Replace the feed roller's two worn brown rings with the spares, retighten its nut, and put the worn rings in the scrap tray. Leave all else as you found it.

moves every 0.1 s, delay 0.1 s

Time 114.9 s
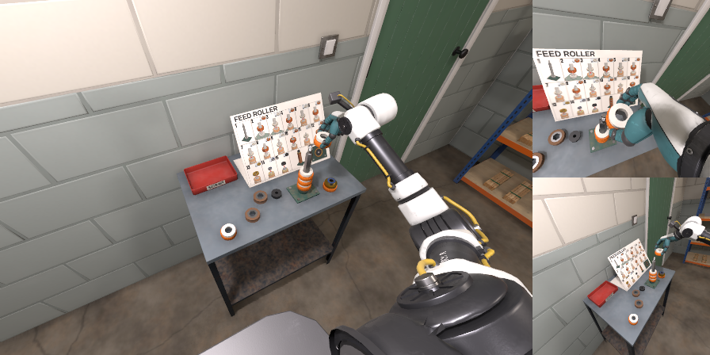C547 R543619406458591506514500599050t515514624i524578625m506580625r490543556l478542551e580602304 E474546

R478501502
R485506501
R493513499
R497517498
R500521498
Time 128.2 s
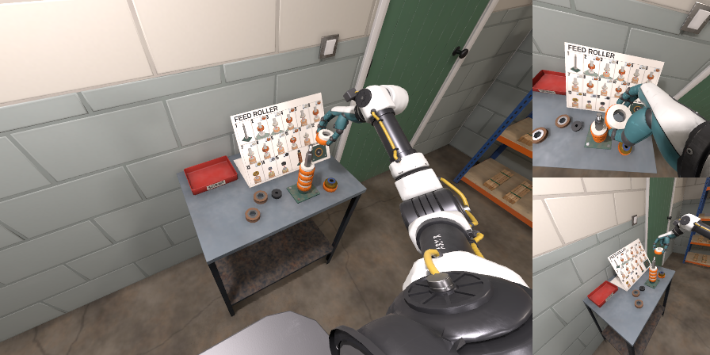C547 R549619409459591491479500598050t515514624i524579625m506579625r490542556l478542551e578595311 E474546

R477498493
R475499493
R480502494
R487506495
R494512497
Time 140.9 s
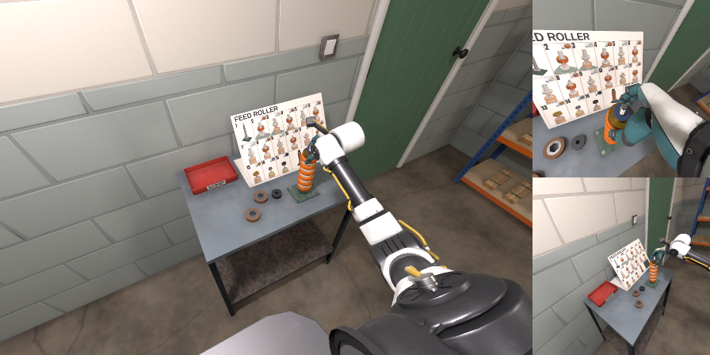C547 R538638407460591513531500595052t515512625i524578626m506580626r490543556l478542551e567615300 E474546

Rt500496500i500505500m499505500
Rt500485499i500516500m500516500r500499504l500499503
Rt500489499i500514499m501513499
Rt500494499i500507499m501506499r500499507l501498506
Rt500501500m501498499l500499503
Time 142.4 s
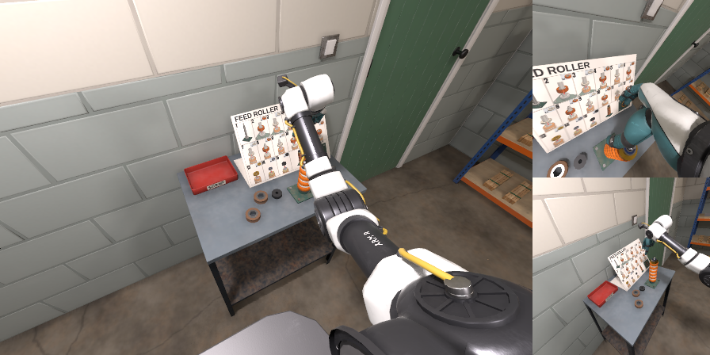C547 R527616422478597511546501589075t515502624i523591625m506591625r491541566l479539560e538604319 E474546

R473501509497505493500
R476518497497506493500
R479530488496507492500
R484541479495508491500
R488546475495509491500
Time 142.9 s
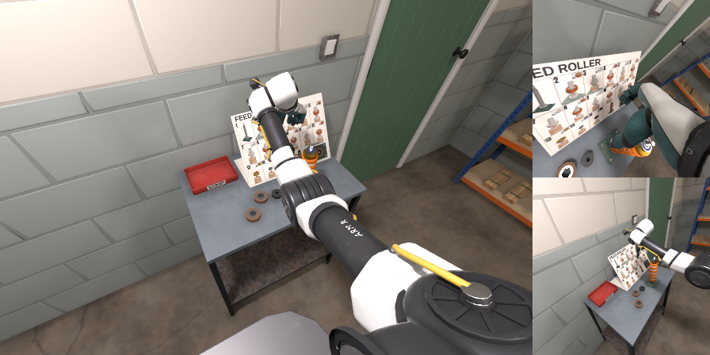C547 R515626422493600504557500582075t515502624i523591625m506591625r491541566l479539560e518597322 E474546

R492549472496507494500
R495549471497505496500
R497549471
R499548472
R499549473
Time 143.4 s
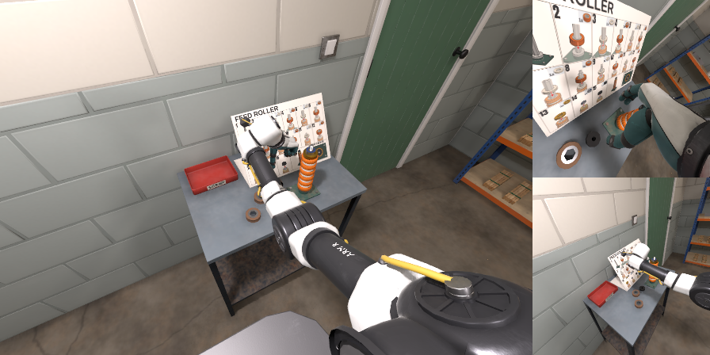C547 R513649409500600500563500578075t515502624i523591625m506591625r491541566l479539560e516608313 E474546

R500548475
R500542480
R500536486
R500526492
R500518496
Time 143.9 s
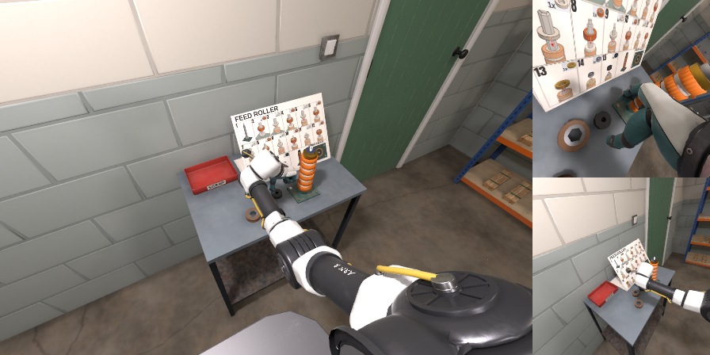C547 R513673400500600500563500578075t515502624i523591625m506591625r491541566l479539560e518618302 E474546

R500509498
hold
hold
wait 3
R499499499
hold
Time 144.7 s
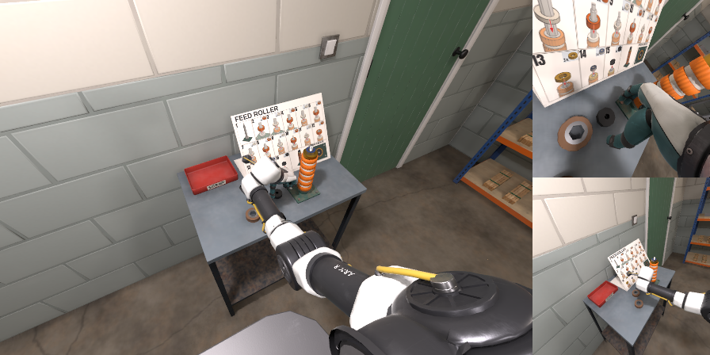C547 R513675399500600500563500578075t515502624i523591625m506591625r491541566l479539560e518618302 E474546

hold
hold
R495501502t500507500i500493500m500495500
R491506505
R491512505t500507500i500494500m500495500
R495516502t500502500i500499500m500499500
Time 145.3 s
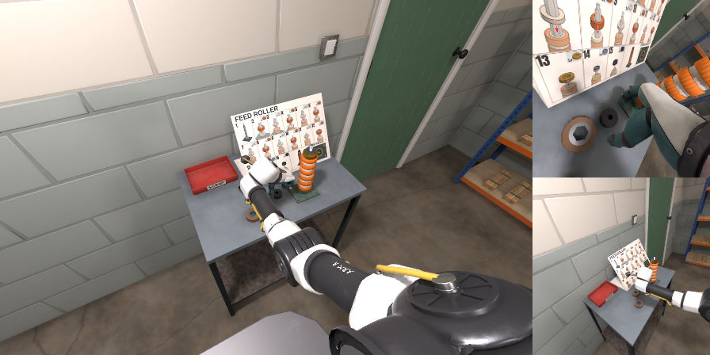C547 R511677401500600500563500578065t515507624i523586625m506588625r491541566l479539560e516616304 E474546

R498515500t500511500i500494500m500495500r499500499l500500499
R499510499t500505500r499500500
R500505498t500512500i500488500m500488500
R500501499t500510500i500488500m500488500r500500501
Rt500510500i500488500m500488500
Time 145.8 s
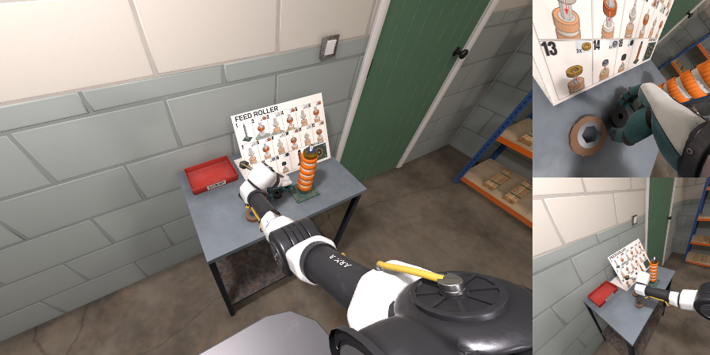C547 R510684401500600500563500578048t515516624i523578625m506580625r490540566l479539559e514613307 E474546

Rt500499500i500499500m500495500
Rt502517496i499494498m500494498r500500498l500500499
Rt503534489i498487496m499488495r500500497l500500497
Rt505544482i498481494m499482492
Rt504540483i498480494r500500497
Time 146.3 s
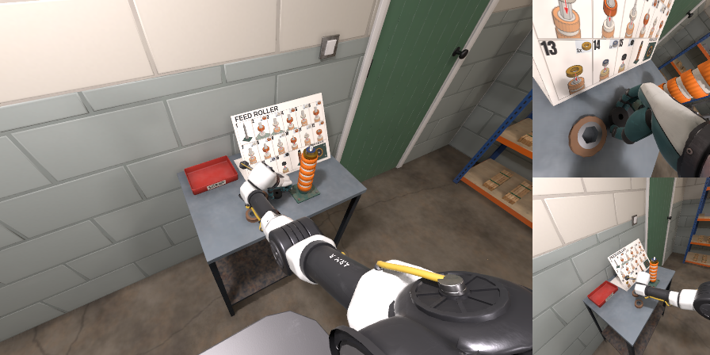C547 R510684402500600500563500578036t516522624i523572625m506573625r490540565l479539558e514613307 E474546

Rt504541482i498477493m500478491r500500497l501501498
Rt503541483m500478492l501501498
Rr500500497l501501498
Rt503541482l500500498
Rr500501497l500500498
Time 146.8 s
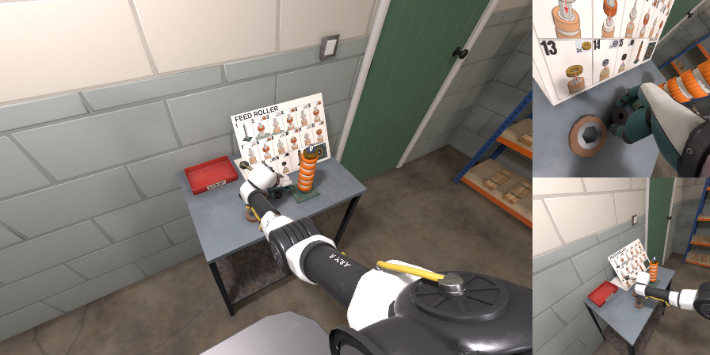C547 R510684402500600500563500578034t516523624i524571625m506573625r490540559l479540553e514613307 E474546

hold
Rr500501498l500501498
R500493498
R500485498500499500500
R500474498500498500500r500501499l500501499
R501465496500496500500
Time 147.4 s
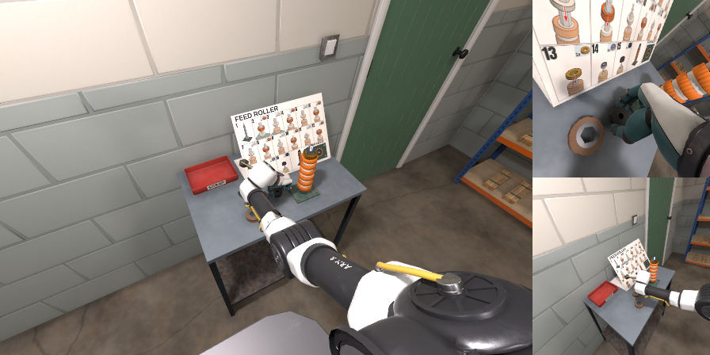C547 R510681401500600500562500578034t516523624i524571625m506573625r490541557l478541551e515614306 E474546

R503456494500495500500
R506450490500494500500r499501499
R508445488500493500500
R510444485499492500500
R513444484499492499500
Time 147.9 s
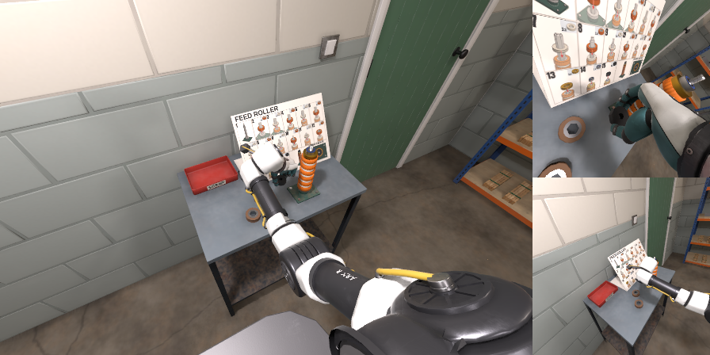C547 R513658398499600501554500584034t516523624i524571625m506573625r490543556l478542551e520620300 E474546

R517444485500493499500
R520446489500493500500
R523447494499493500500
R527448502499493500500
R530454510499493500500
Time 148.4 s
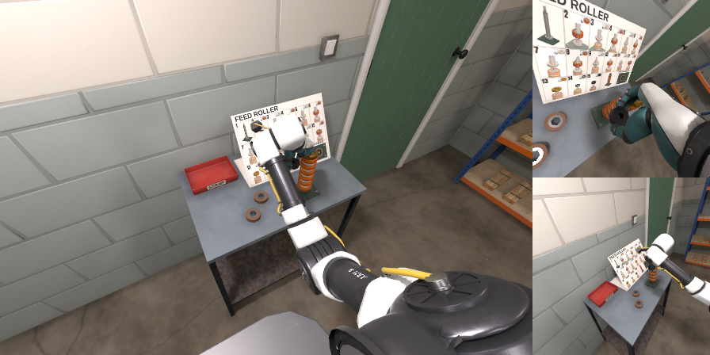C547 R522631393500600500543500590034t516523624i524571625m506573625r489543556l478542551e529621301 E474546

R532462517500493500500
R532472521500494500500
R531483521500495500500
R529494517500495500500
R523501510501496500500
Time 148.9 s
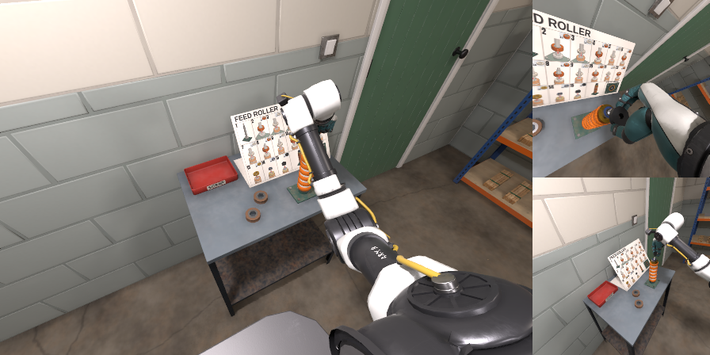C547 R538617402500600499532501595034t516523624i524571625m506573625r489543556l478542551e544612312 E474546

R517503504
R510502501501499500500
R504500500
R500500499
hold
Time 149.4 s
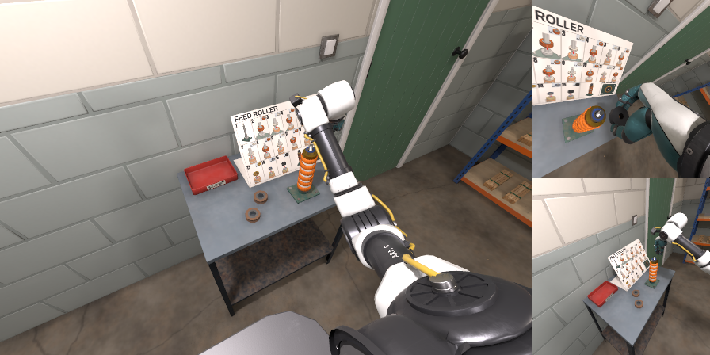C547 R545619405500600500529500596034t516523624i524571625m506573625r489543556l478542551e552610312 E474546

hold
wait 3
R492498501
R484498503
R480500504
R482502503
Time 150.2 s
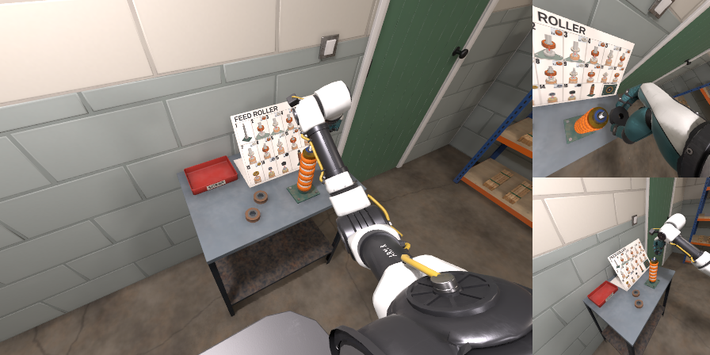C547 R541619406500600500529500596034t516523624i524571625m506573625r489543556l478542551e546610313 E474546

R489504501
R495505500
R500505499
R500505498
R499502498
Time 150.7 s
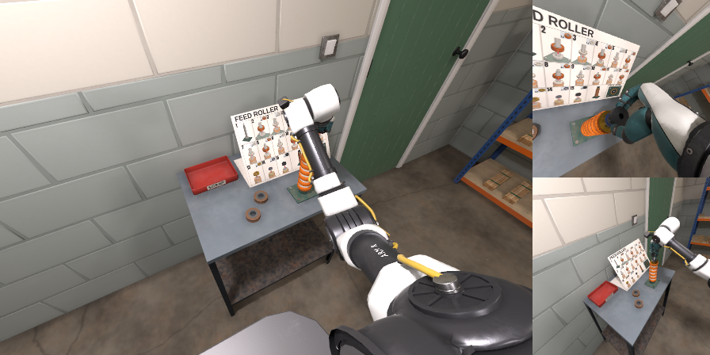C547 R537622407500600500529500596034t516523624i524571625m506573625r489543556l478542551e544611313 E474546

R499502498
hold
hold
hold
R500501499
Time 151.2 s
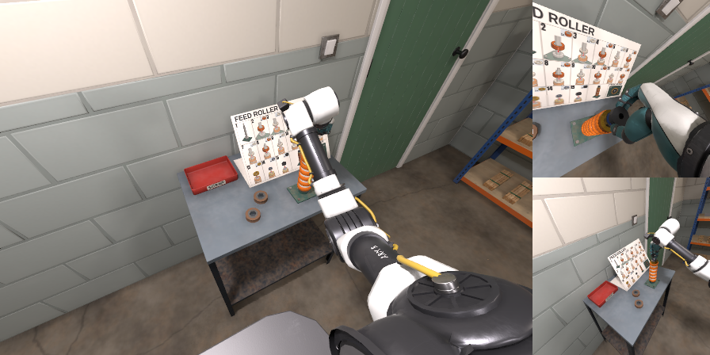C547 R537623407500600500529500596034t516523624i524571625m506573625r489543556l478542551e544611312 E474546

R500503499
R501505499
R501504498500504500500
R501502498500523500500
R501500499499545500500
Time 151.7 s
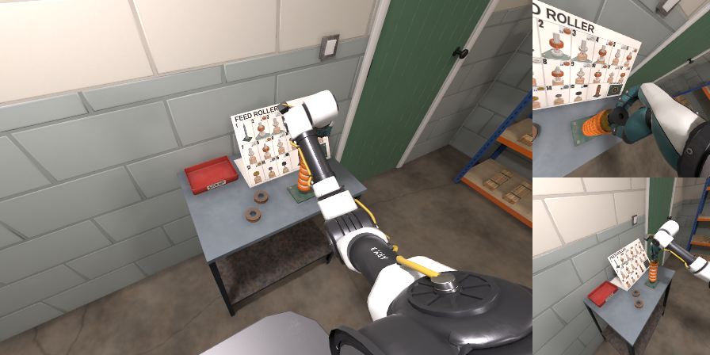C547 R537626407499600500540500592034t516523624i524571625m506573625r489543556l478542551e541612313 E474546

R501500499499557499500
R501500499500556499500t501533488i497483495m500483494
R505498500500537499500t500512498i499494499m500494499
R510497503t500499500i500501500m500501500
R511497510500500499500t501498500i501504500m500504500
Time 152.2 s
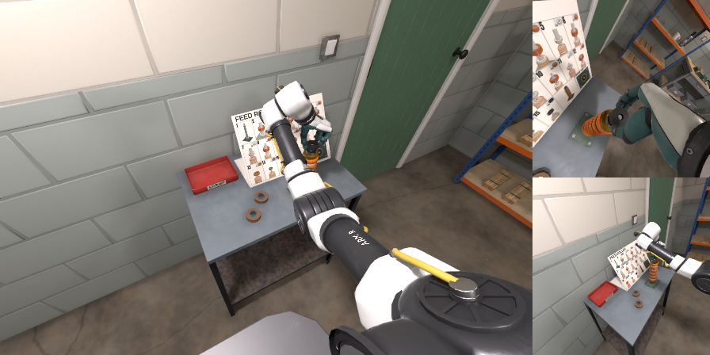C547 R539626408499600500590501544038t515518625i524569625m506571625r489543556l478542551e528602320 E474546

R511498518500493499500t501499499i501507500m500507500
R512498521500489500500t502497499i500511500m500510500r500499504l500498503
R516498519500488500500m500506500l501497505
R520498510501489499500t498506500i499506501r500498507l501498506
R521498502501489499500t494508500r500500504
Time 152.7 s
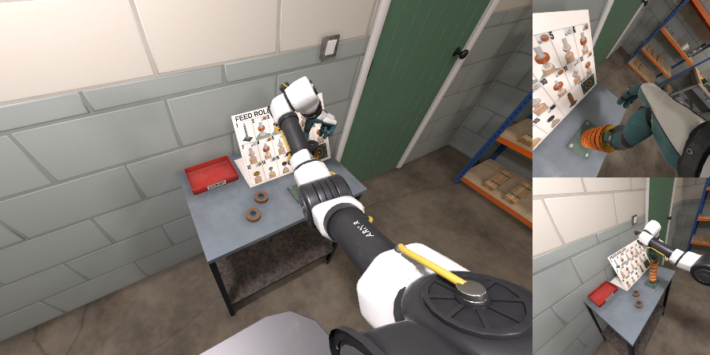C547 R545626416500600500582501558061t523506624i524582625m506582625r490541560l478539555e531597323 E474546

R517498491501488500500t491508500r500500503l500500504
R512499484500488499500t489508501r500500502l500500502
R502499478499487499500t486501501r500500502l500500502
R490500477499487500500t484494500r500500502l501500501
R480500483500487500500t487489500
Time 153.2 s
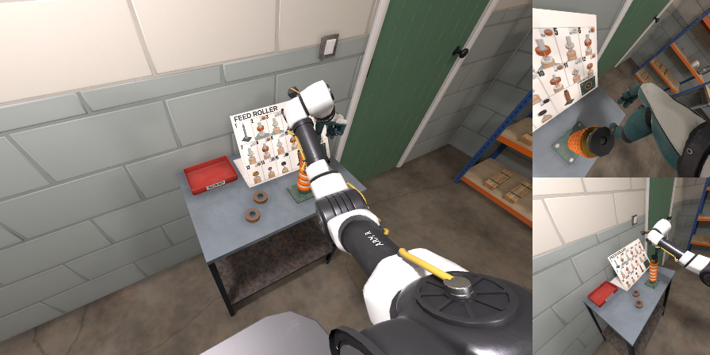C547 R548625412500600500571500571043t516524624i524582626m506582625r490541564l478539559e538604319 E474546

R474500491500487500500t493486500r500499501
R474500501500488500500t500488500
R479499509500489500500t505492500
R486499517500489500500t508495501
R493499521500488501500t511500501
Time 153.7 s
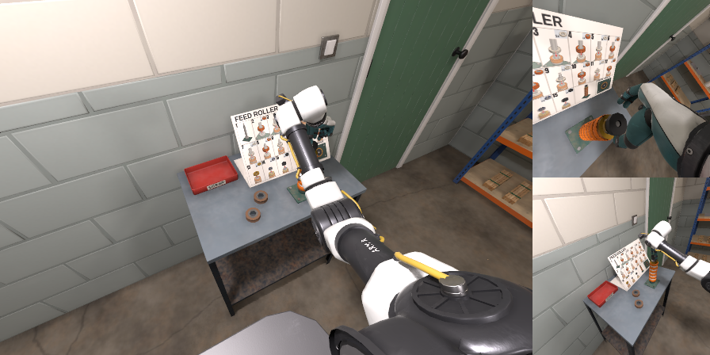C547 R538626412501600499552500585064t505503623i524582626m506582625r490540566l479539559e536607317 E474546

R503498521501489501500t511505501
R512499519501489500500t508510501
R517499512501489499500t501512500
R520498503501488499500t495514500
R518498491501488499500t493511500
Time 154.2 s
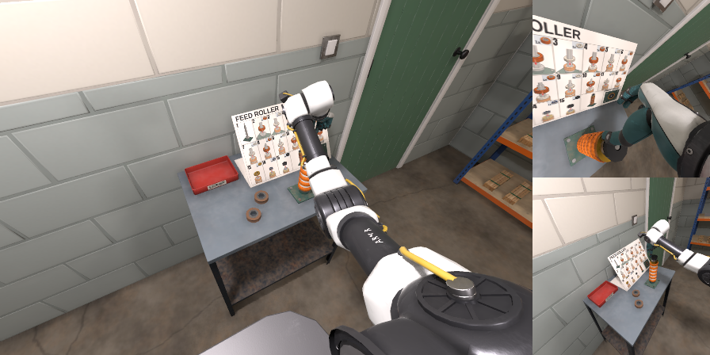C547 R542626420499600500535500594055t528512624i524582626m506582625r490540566l479539559e540603320 E474546

R513499482500488499500t487505500
R503500475500487500500t488496501
R493501474499487500500t487487501
R483501478499488500500t492481502
R476501487500488500500t498479502
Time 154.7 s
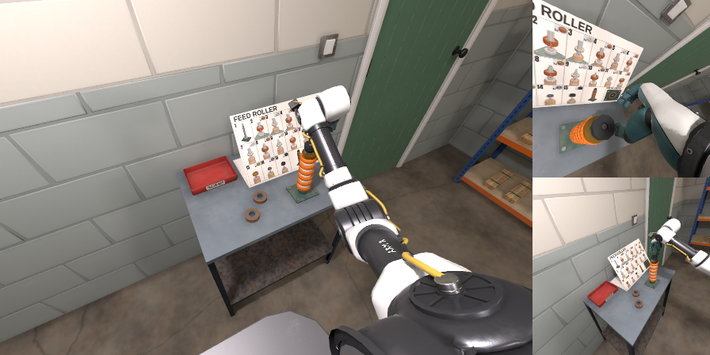C547 R542626412500600500517500599043t508524623i524582626m506582625r490540566l479539559e548608315 E474546

R474500498500488500500t504484501
R476499507500489500500t508491501
R483499515500489501500t510498501
R491499519500489501500t508504501
R500498520500489500500t506510501
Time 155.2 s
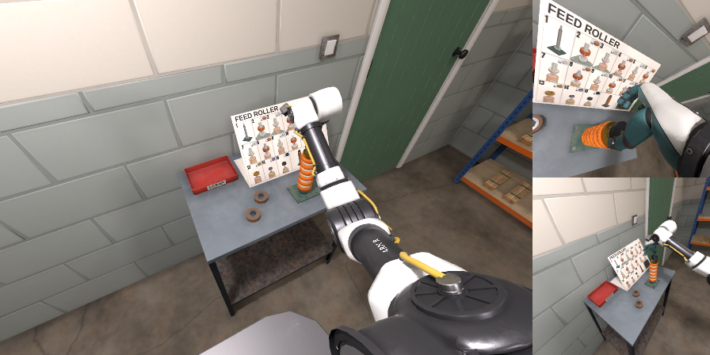C547 R533626415500600500497500600070t514497624i524582626m506582625r490540566l479539559e545608316 E474546

R508499517501489500500t501514500
R515499510501488500500t495516500
R519499501501488499500t490514500
R520500490501488499500t486508500
R516500480500488499500t485499500
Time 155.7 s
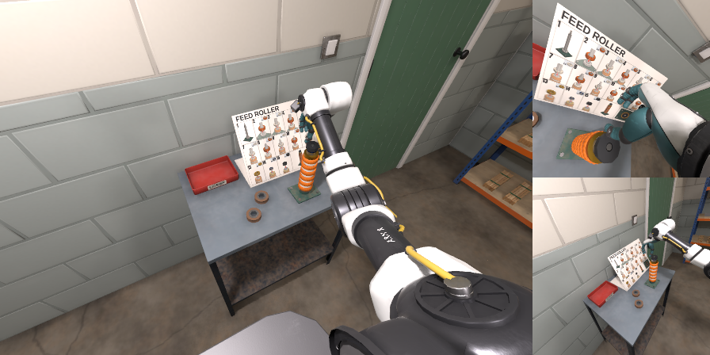C547 R538626419500600500476499597043t522524623i524582626m506582625r490540566l479539559e550602319 E474546

R507501473499487499500t488491501
R497501472499487500500t492483502
R485501477500488500500t500480502
R478500484500489500500t505483501
R475499495500489500500t509490501
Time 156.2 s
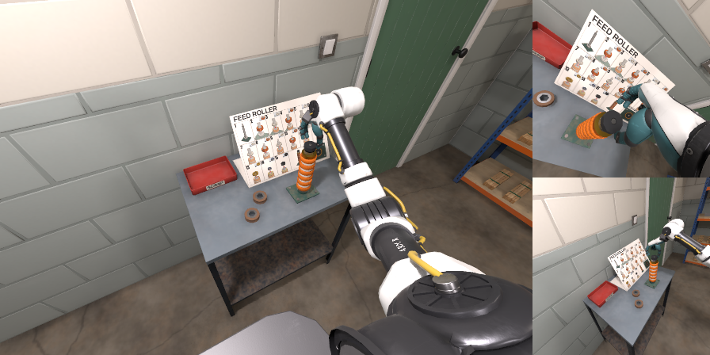C547 R535627410501600500457500590060t505507623i524582626m506582625r490540566l479539559e555606315 E474546

R476499504499488501500t511497501
R480499512500488501500t510503501
R487499518500489500500t507509501
R496499519501489500500t500513500
R506499516501488500500t495515500
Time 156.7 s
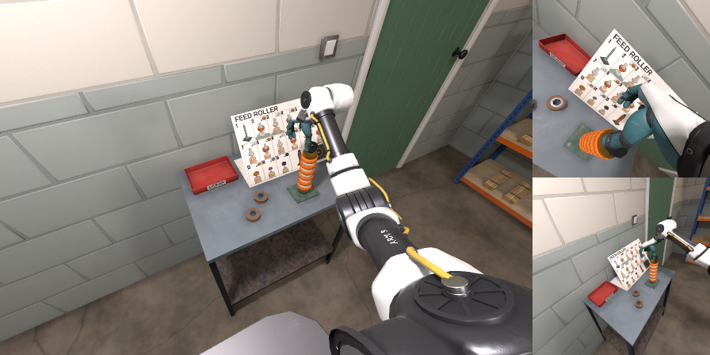C547 R527627416500600499440500580066t527502624i524582626m506582625r490540566l479539559e548600322 E474546

R515500508501488500500t489514500
R523500500500488500500t486507500
R530500492500488499500t488499501
R532500485500488499500t489491501
R518501473500488500500t493485501
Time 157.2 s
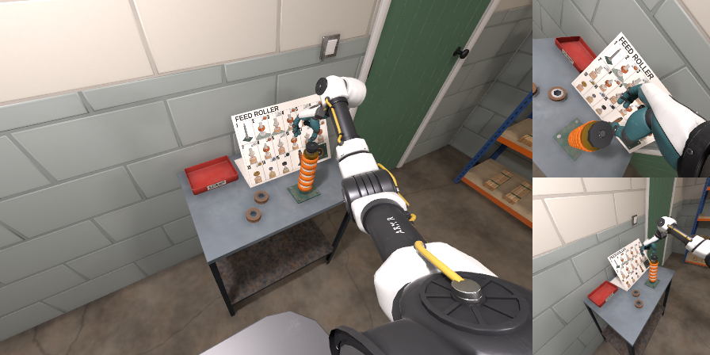C547 R536627417500600500426500568042t513525623i524582626m506582625r490540566l479539559e551594324 E474546

R499498466501489500500t500503501i500495500m500495501
R493498473500493500500t503511500i500489499m500488500
R497499487t504512500i500488499m500488500
R500500497t504497500i500488500m500489500
Rt504512497i499497499m500497498r500500499l500500499
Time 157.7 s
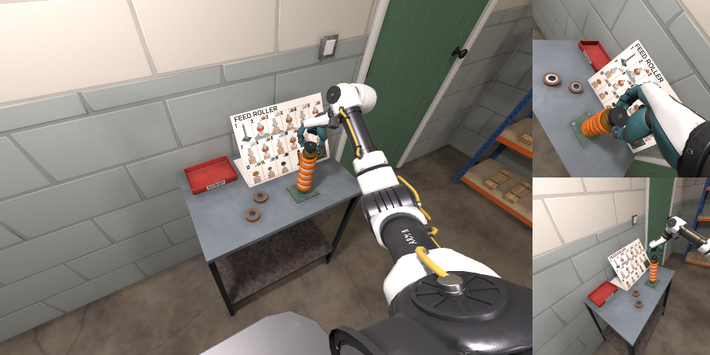C547 R537627407500600500419500558038t511520625i524573625m506573626r490540566l479539559e561599318 E474546

R500499498t505530491i498491498m499490496r500500497l500500497
Rt506547481i498485495m499485493
Ri498483495m499483493r500500497
R499498499500510500500t507544481i498479494m500480492r500500497l501501498
R498498499500529499500l501501498
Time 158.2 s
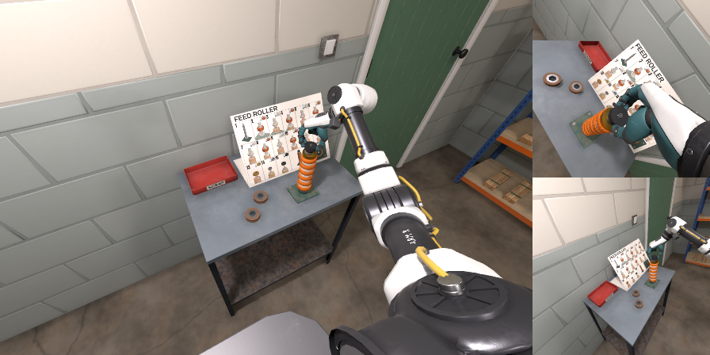C547 R537627407500600500419500559034t512523624i523573625m505572625r490540562l479539556e562599318 E474546

R499498499500544499500r500500497l501501498
R499498499500552500500r500501497l500500498
R499498499500556500500
R499498499501558499500r500501497l500500498
R499498499500560499500
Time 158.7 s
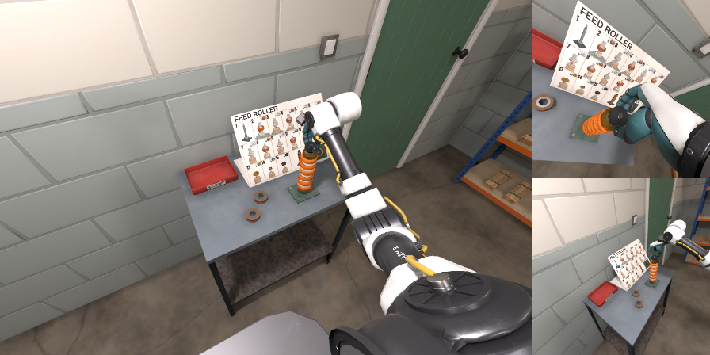C547 R538627407499600500497500600034t511523624i524572625m506572625r490541558l478540553e553611311 E474546

R499498499500560499500
R499498499500560499500r500501499l500501499
R499498499500560499500
R500498499500557499500
R500498499500536499500
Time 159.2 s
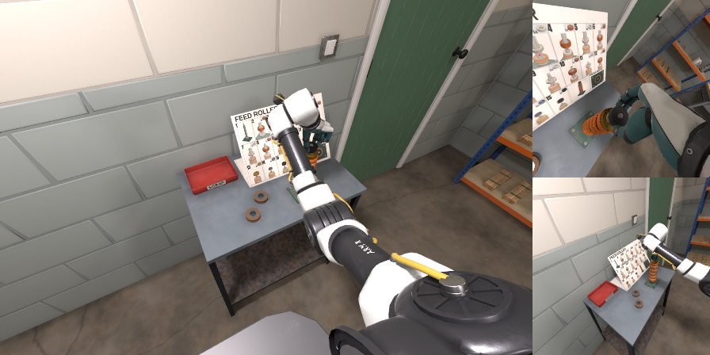C547 R538627407499600500584501555034t511523624i524572625m506572625r490542556l478541551e529606318 E474546

R500498499500516499500
hold
hold
R500498498500499500500t507534488i498484496m499485495r500501500
R500498499500494500500t502512498i499495499m500495499
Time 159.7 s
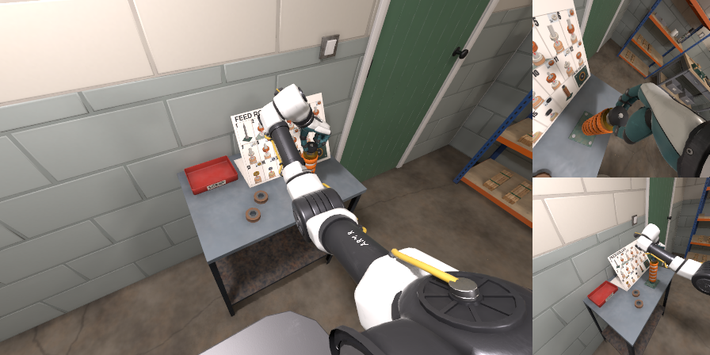C547 R538627407500600500590500543034t511523624i524572625m506572625r490542556l478541551e526603319 E474546

R500498499499476500500t500499500i500501500m500501500r500499500
R500498499500457500500t499497500i500503500m501503500r500499500
R500499498500445500500t500496499i500505500m500505500
R500498498500441500500t501496500i500503500m500503500r500499502l500499501
R500497498500440500500t502495500i500503500m500504500r500500503
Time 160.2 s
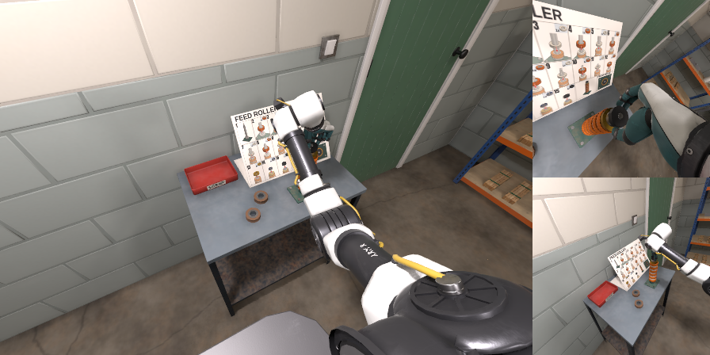C547 R538628407500600499550501587043t511518624i524576625m506576625r490542556l478541551e536611314 E474546

R499497499501444501500t504506501i500494500m500494500r500499509l501498508
R499497498501466501500t504505500i499498500m500498500
R499497499501491501500t503519497i499492499m500492498r500500504l501499504
R498498499500521501500t501500500i499500500m500498500r500500502l500500502
R498498499500543501500t501516497i499491499m500492498r500500499l500500499
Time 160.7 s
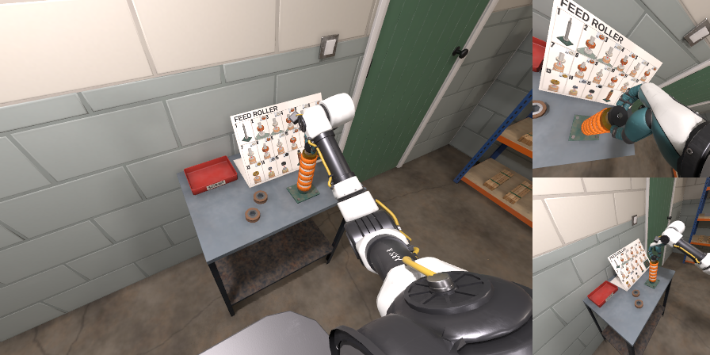C547 R538627407500600500494500600038t514521624i524574625m506573625r490541565l479539559e554611310 E474546

R498498499500555500500t503532490i498484496m499485495r500500497l500501498
R499498499500559499500t505543482i498478494m499479492
R500498499500560499500r500500497l501501497
R500498499500557499500t508542482i498478494m500477492r500500497
R501497498500538499500l500501498
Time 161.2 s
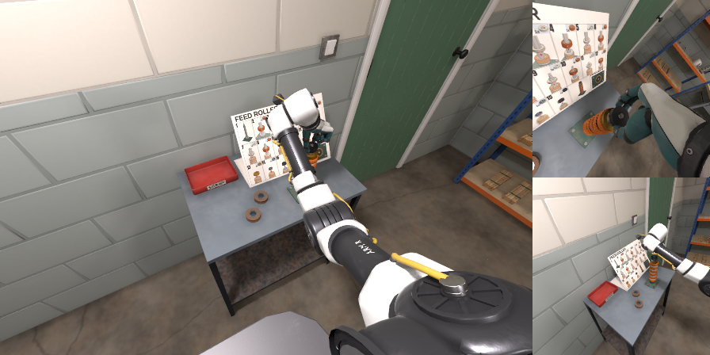C547 R538628407499600500578500562034t509523624i525571625m506573625r490540562l479540556e533609315 E474546

Rt514542482m499476491r500500497l500500498
hold
Rt518542482i494481494r499501497l500501498
hold
Rt510523494i497490497m500488496r500500499l500500499
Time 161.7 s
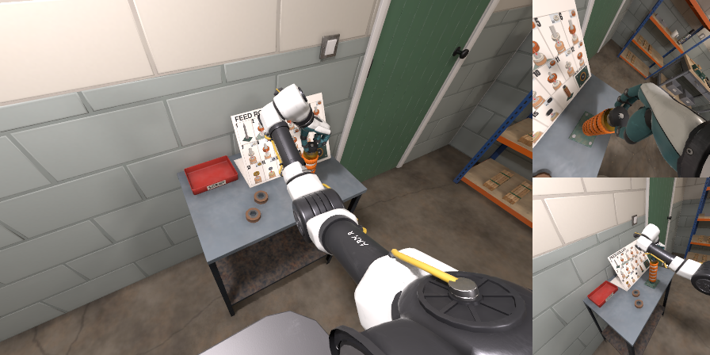C547 R538627407500600500590500543033t507523624i526570625m506572625r490541558l479541553e526603319 E474546

R500498497500499500500t498500500i501499500m501500500r501499501l500499501
R500498498500487500500t498498500i501501500m501502500
R500498498499466500500t498497499i500503500m500504500r500500501
R500498498499449500500t498500499i500501500m500502500
R501498498500442500500t499498499i500503500m500503500
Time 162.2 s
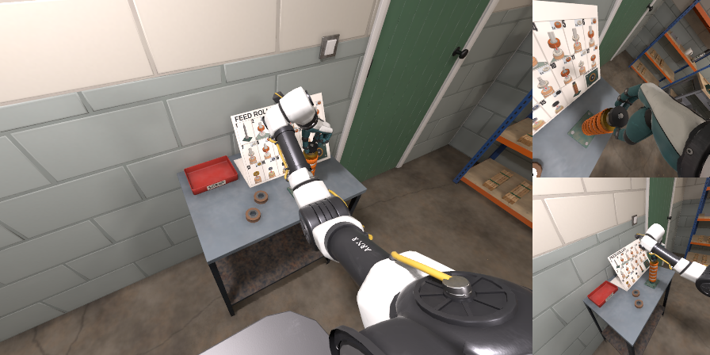C547 R538628407500600499573500568040t507520623i527573625m507576625r491540558l478540553e530607316 E474546

R499497498501454500500t509500501i496494500m500489500r499500508l501499506
R498497499i496494500
R497498499501506501500t507508500i497495499m500498499r500500506
R497499498500533501500t503525494i498488497m499494496r500501499l500500499
R497498498500550500500t504541485i498482494m499487493r500500497
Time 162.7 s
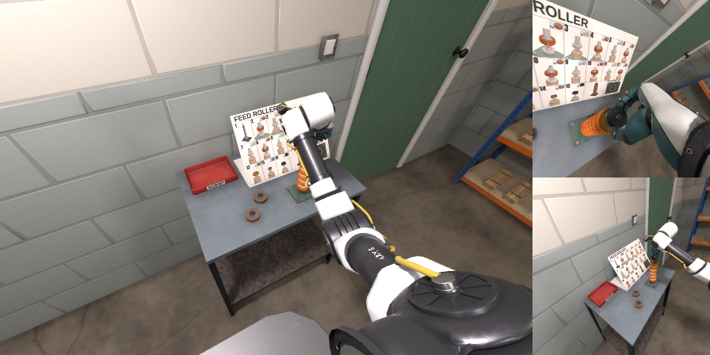C547 R538627407500600500542500591038t513519624i524572626m507572625r490540566l479539559e542612312 E474546

R497497499500558500500t507543483i497479493m499483493l501500497
R499497499500547499500t512541483i496476492m499480492r500500497l501501498
R500496498500526499500t519539484m499478491r500500497l501501498
Rt525538485i495480494m499476492l500500498
Rt528539484m498477491r500500497l500500498
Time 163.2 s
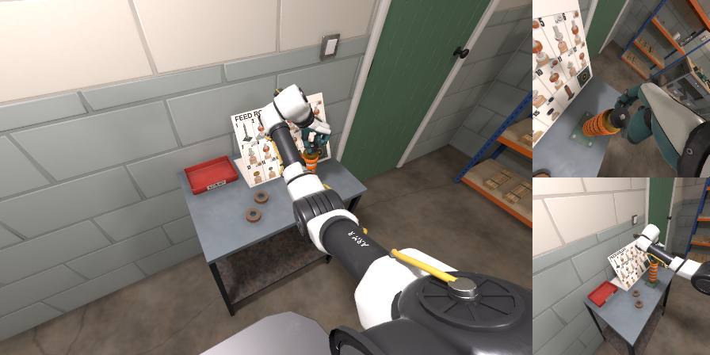C547 R538628407500600500590500545028t495527621i526566624m508572624r490540561l479540555e527604318 E474546

Rt530539484l500500498
Rt520530492i496486496m498483495
R500496496499502500500t508510500i498495499m500494499r500500501l500500501
R500496497500500500500t498499499i500500499m501502500
Rt498497499i499502499m501503499
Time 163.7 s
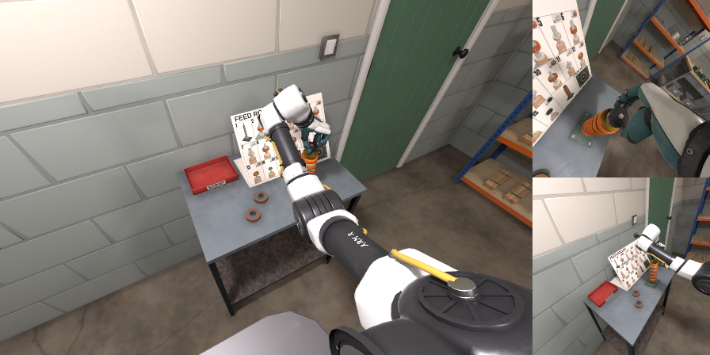C547 R538628407500600500589500545029t498526622i527569625m507573625r490540559l479540554e526604318 E474546

Rt498495499i499503500m502505500
Rt508480501i499515500m501517500r500500502l500500502
Rt513477503i500525500m500521501r500501503l500500503
Rt514482503i497521499m499513500r500500504
Rt510492502i497508500m499503500r500500503
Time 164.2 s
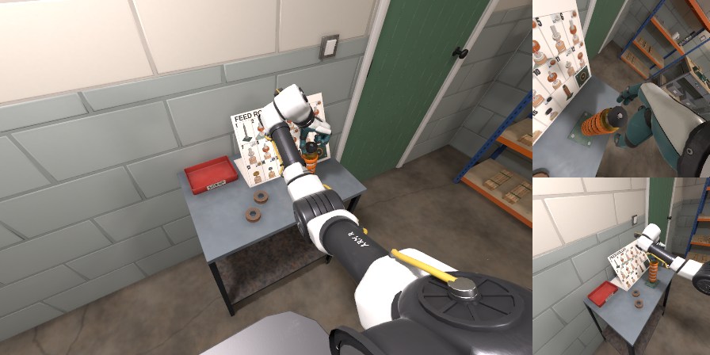C547 R538627407500600500589500545075t508504624i526593625m508594625r490541563l478540557e527604319 E474546

R499498499t506498501i497498500m499498500l500500502
R499493499t504500500r500500502
R499485498
R499477498500500500500l501499501
R500473498
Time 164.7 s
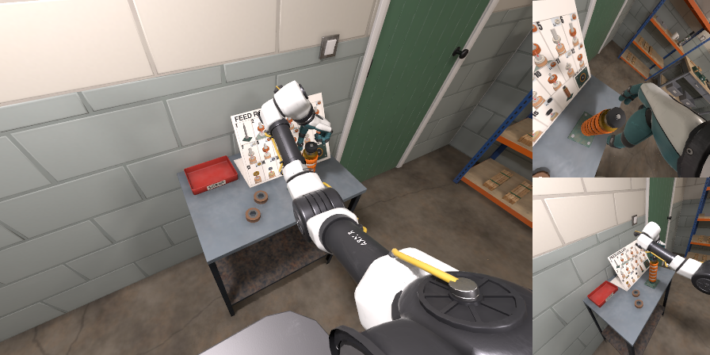C547 R538623407500600500589500545075t514502624i524591625m507592625r490540566l478540559e526602320 E474546

R500475499
R500480499
R499488498
R499492498
hold
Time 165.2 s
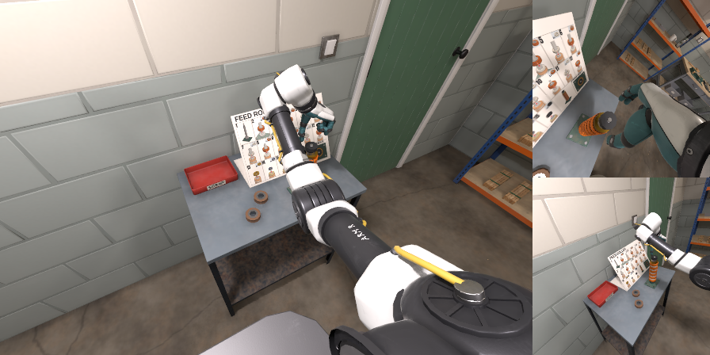C547 R538615407500600500589500545075t514502624i524591625m507592625r490540566l479539560e526599322 E474546

hold
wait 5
B500500501
B502499508
B505497521
R499499500 B509496536
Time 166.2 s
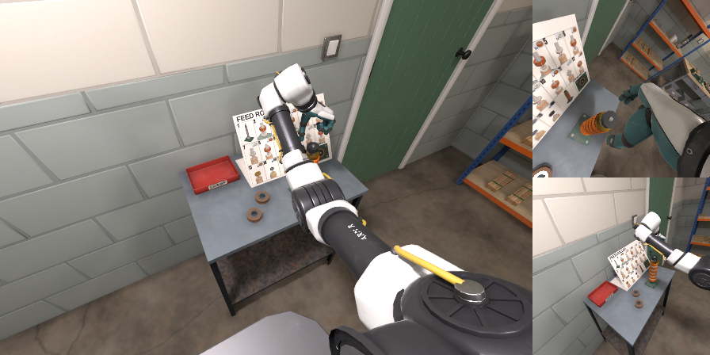C547 R538615407500600500589500545075t514502624i524591625m507592625r490540566l479539560e525599323 E474546

B512495549
B514494560
B516493568
B518492574
B519492575
